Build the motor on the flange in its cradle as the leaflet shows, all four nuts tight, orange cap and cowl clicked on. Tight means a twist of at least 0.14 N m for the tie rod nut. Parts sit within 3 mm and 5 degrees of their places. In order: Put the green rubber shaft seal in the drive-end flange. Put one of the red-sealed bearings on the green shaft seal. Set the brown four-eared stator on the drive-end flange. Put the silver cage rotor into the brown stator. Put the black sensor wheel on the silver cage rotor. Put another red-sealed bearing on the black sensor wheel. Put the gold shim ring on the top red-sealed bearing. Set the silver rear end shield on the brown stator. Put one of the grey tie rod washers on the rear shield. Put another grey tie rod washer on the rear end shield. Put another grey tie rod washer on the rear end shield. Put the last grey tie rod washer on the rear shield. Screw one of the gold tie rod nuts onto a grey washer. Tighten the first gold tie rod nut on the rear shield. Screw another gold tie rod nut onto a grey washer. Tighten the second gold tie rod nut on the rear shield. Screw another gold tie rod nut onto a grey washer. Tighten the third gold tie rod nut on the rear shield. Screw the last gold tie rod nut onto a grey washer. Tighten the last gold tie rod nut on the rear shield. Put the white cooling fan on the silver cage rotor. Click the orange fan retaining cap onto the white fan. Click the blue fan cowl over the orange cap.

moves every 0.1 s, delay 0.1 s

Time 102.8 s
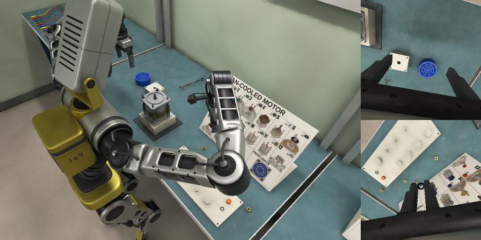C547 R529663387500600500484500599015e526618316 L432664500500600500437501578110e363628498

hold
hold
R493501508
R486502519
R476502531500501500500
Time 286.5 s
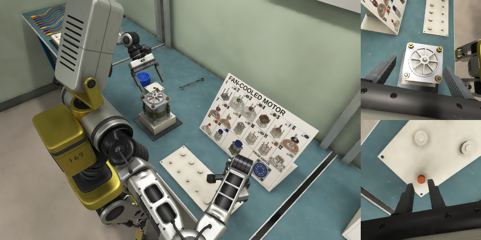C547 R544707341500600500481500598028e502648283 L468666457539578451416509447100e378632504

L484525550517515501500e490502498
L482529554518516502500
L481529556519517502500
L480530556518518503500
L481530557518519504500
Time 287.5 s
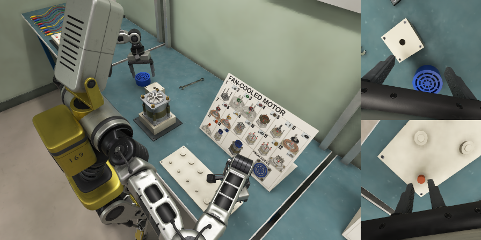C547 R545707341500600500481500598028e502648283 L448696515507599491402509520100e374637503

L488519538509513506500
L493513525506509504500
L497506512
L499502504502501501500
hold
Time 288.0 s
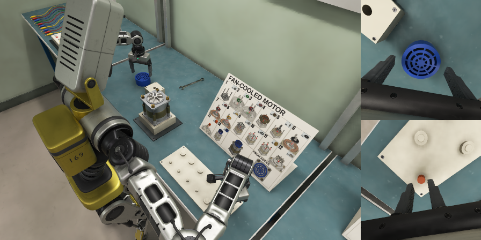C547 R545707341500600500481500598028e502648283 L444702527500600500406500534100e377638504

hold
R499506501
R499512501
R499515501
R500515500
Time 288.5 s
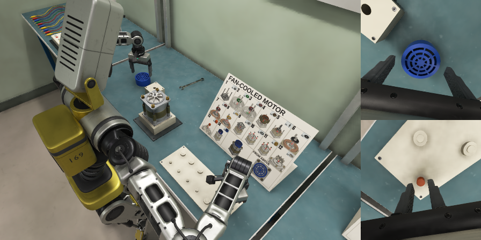C547 R544711341500600500480500598028e503648283 L444702527500600500406500534100e377638504

R500511500
R499507500
R500504500
hold
R500500500
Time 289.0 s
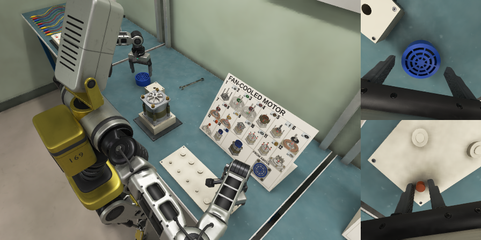C547 R544715341500600500481500598028e503647283 L444702527500600500406500534100e377638504

R500500500500500500472
R500500500
hold
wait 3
R498490503
R495480508500499500500
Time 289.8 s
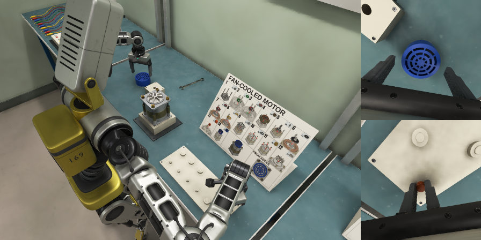C547 R544715341500600500481500598017e503647283 L444702527500600500406500534100e377638504

R488476522500497500500
R481478536500495500500
R476478545500494501500
R473478549500494501500
R471478551500494500500
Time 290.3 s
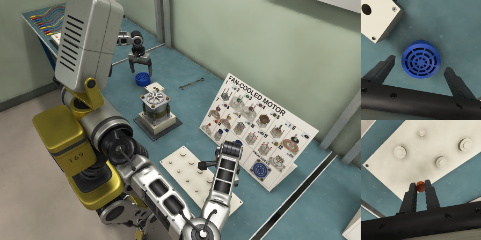C547 R535702358500600500473500596017e514641292 L444702527500600500406500534100e377638504

R470479551501494500500
R470479550501494501500e529473546
R469478550501494501500e526471550
R469477550501494500500e521470554
R468478549500493500500e516472557
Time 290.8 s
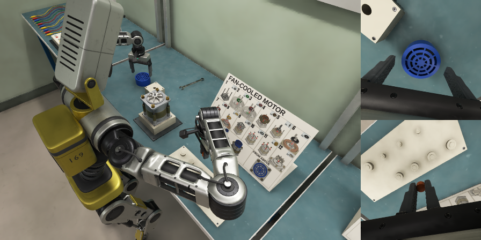C547 R519691385500600500463500593017e529626317 L445702527500600500406500534100e377638504

R467478549500493501500e510474559
R466478549501494501500e504476559
R466478548501494500500e498477558
R465478547501494500500e493479557
R464478546501494501500e488482555
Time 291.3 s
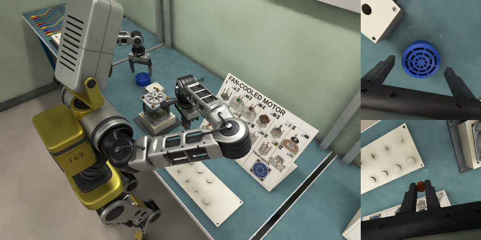C547 R501679411501600499452501588017e530613349 L445702527500600500406500534100e377638504

R463478546501493501500e483484554
R463478545500493500500e479486553
R463478545500494500500e475488550
R463482542501494500500e473491546
R466486539501494500500e472494540
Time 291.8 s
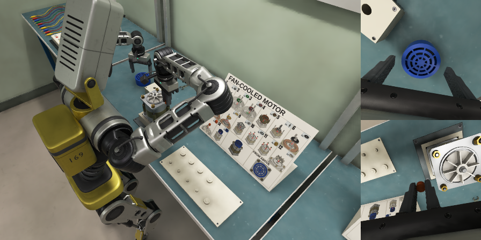C547 R481667435500600499442501581017e518606377 L444702527500600500406500534100e377638504

R474492530501496500500
R483497520501498500500
R492500509
R498500503500499501500
R500500500
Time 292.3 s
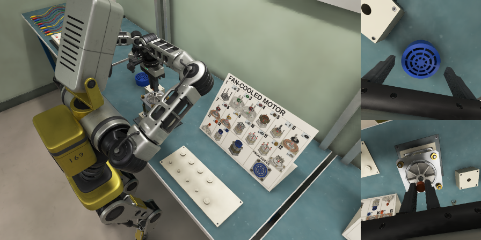C547 R471664447501600500438500578017e511606387 L444702527500600500406500534100e377638504

hold
R500501500
R500507500
R500514499
R500515499
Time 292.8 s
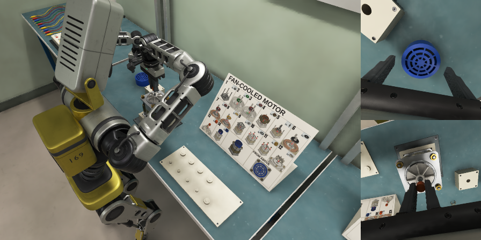C547 R471666447500600500437500578017e512607387 L444702527500600500406500534100e377638504

R501512500
R500509500
R500508500
R500508500
R500509500
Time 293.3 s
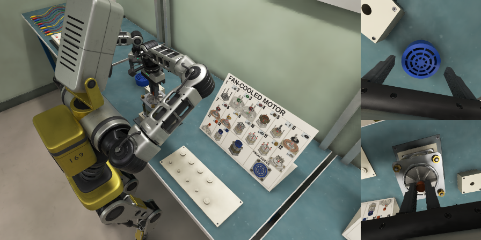C547 R471671447500600500437500578017e513609388 L444702527500600500406500534100e377638504

hold
hold
hold
R500500501500500500500
hold
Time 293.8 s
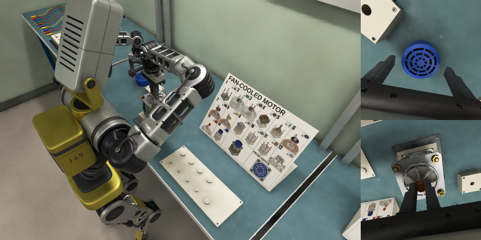C547 R471672447500600500437500578017e512609388 L444702527500600500406500534100e377638504

hold
hold
R500500500
hold
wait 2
R500500500500500500514
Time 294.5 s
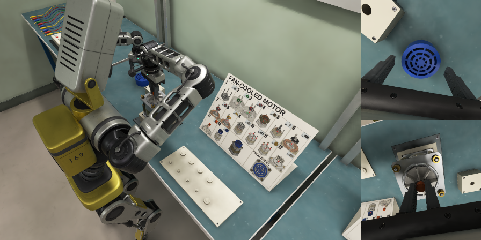C547 R471672447500600500437500578017e513609388 L444702527500600500406500534100e377638504

R500500500500500500511
hold
hold
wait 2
R500494500
R501487498
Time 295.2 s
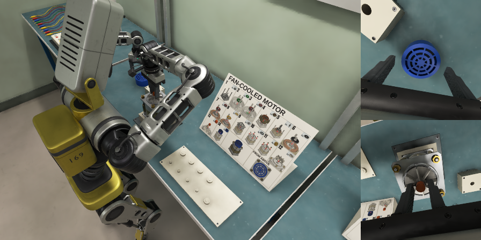C547 R471671447500600500437500578028e512609388 L444702527500600500406500534100e377638504

R507482492
R515481485
R526487475
R534495466
R540500460e525503453
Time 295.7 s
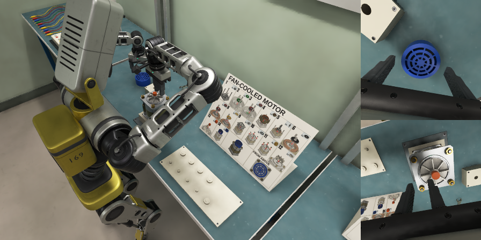C547 R481664436500600501437499578028e520607375 L444702527500600500406500534100e377638504

R542500458e523505449
R541500458e519508448
R541500458e515511449
R542500458e511513448
R542500458e507514448
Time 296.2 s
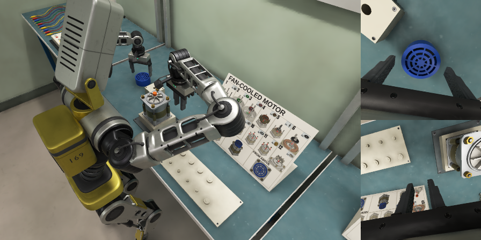C547 R503664414500600501437499578028e530612346 L444702527500600500406500534100e377638504

R542500458e503516449
R542500459e499517452
R540500461499499499500e496516457
R536500465
R527499474
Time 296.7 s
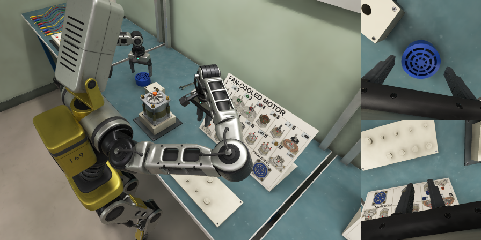C547 R524664393500600501437500577028e529621321 L444702527500600500406500534100e377638504

R518500483
R509500492
hold
hold
hold
L500508503
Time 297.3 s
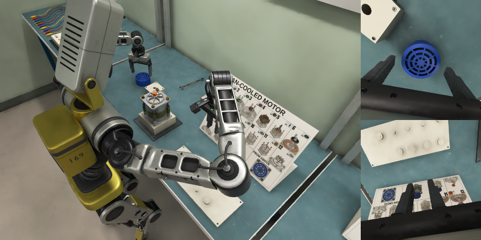C547 R529664388500600500437500577028e528623317 L444702527500600500406500534100e377638504

L501517505500501500500
L501523504
L500523501
L500518500
L500511500
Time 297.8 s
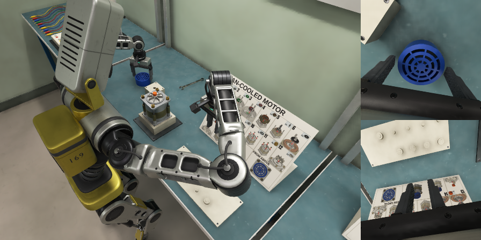C547 R529664388500600500437500577028e528623317 L445711529500600500406500535100e379642504

L500505500
hold
hold
L500500500500500500475
hold
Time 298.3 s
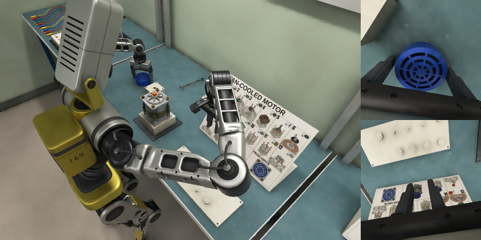C547 R529664388500600500437500577028e528623317 L445713529500600500406500535097e379642504

hold
hold
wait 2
L500490499
L501479497
L504466488500502499500
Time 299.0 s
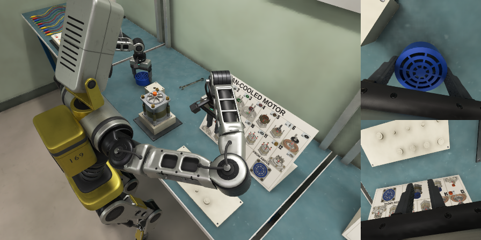C547 R529664388500600500437500577028e528623317 L445709528500600500406500535088e378641504

L508459478500504500500e498486499
L511459467500506500500e500484499
L513464459500508500500
L515467454499509500500
L516469453499509501500
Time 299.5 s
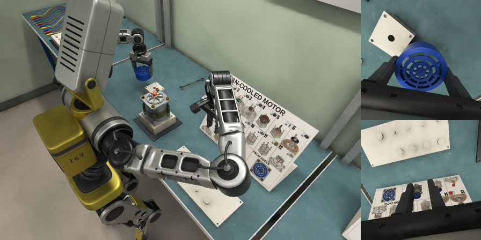C547 R529664388500600500437500577028e528623317 L451689510501600500411500546088e378634504

L516470452500509501500
L516470452500509500500
L516469452499509500500e523481499
L516469452499509500500
L516470452500509500500
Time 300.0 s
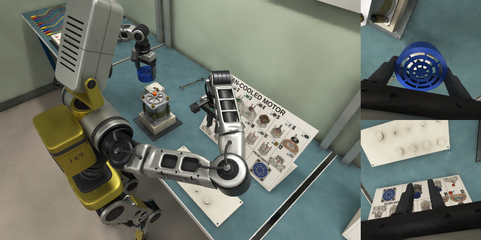C547 R529663388501600500437500577028e528623317 L459672484500600501420500560088e390625504

L516471451499510500500
L516473450499510500500
L517478450500510500500
L516487451500509500500e536481486
L515495454499508500500e533484485
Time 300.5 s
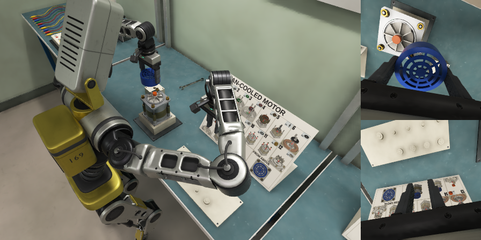C547 R529664388500600500437500577028e528623317 L468660458500600501432499573088e409615498

L512498465499507500500
L508499477499505500500
L504500489
hold
hold
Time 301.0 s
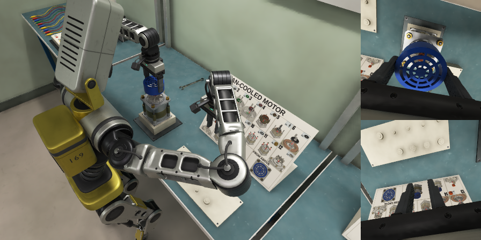C547 R529664388500600500437500577028e528623317 L471660446500600500437500578088e418612494

hold
hold
L500508500
L499516501
L499522501
L499524500
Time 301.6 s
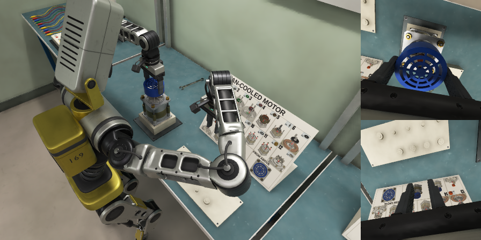C547 R529664388500600500437500577028e528623317 L471664447500600500437500578088e418615495

L500520500
L500514500
L500511500
L500509500
L500508500
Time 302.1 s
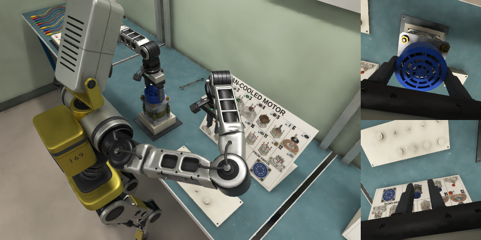C547 R529664388500600500437500577028e528623317 L471673447500600500437500578088e418619496

L500507500
L500507501
hold
hold
L501500501
hold
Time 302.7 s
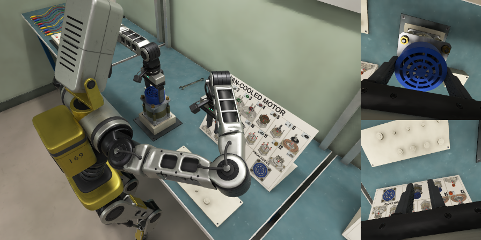C547 R529664388500600500437500577028e528623317 L471674447500600500437500578088e419619496

hold
hold
L500500500
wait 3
L500500500500500500514
L500500500500500500512
hold
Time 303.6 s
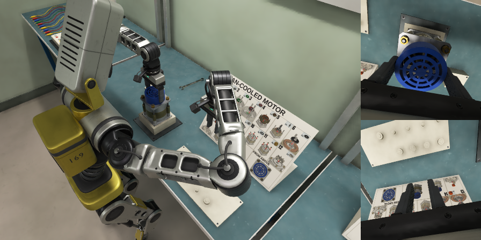C547 R529664388500600500437500577028e528623317 L471674447500600500437500578101e419619496

hold
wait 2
L500493500
L499484501
L495474504
L488469508
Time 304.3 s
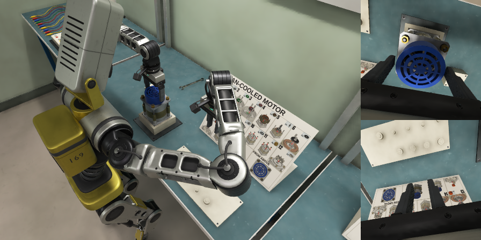C547 R529664388500600500437500577028e528623317 L471669447500600500437500578100e417617496

L474475517
L461484526500500500510
L453489532
L450490534e437510509
L451491532
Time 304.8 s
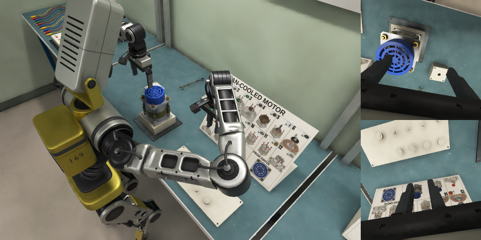C547 R529664388500600500437500577028e528623317 L453658459500600500437500578110e392618502

L455491529
L466493523
L477496515
L489499508
hold
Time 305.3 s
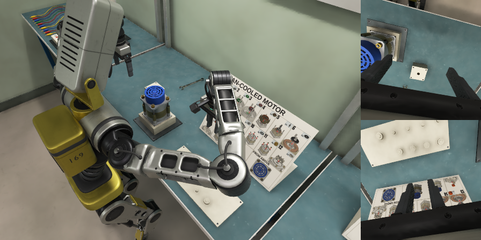C547 R529664388500600500437500577028e528623317 L434655471500600500437500578110e373624501

hold
hold
hold
hold
hold
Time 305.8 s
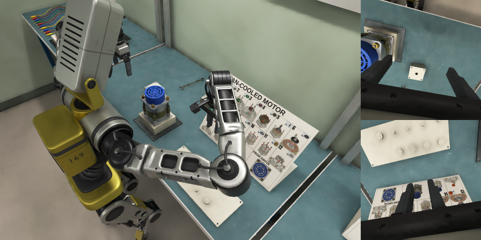C547 R529664388500600500437500577028e528623317 L434655472500600500437500578110e373624501

hold
hold
hold
hold
hold
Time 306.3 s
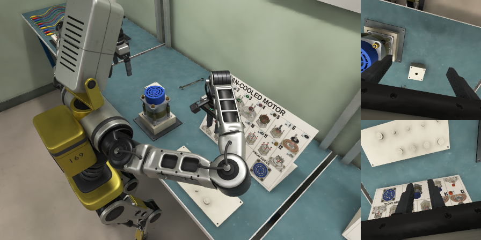C547 R529664388500600500437500577028e528623317 L434655472500600500437500578110e373624501

done
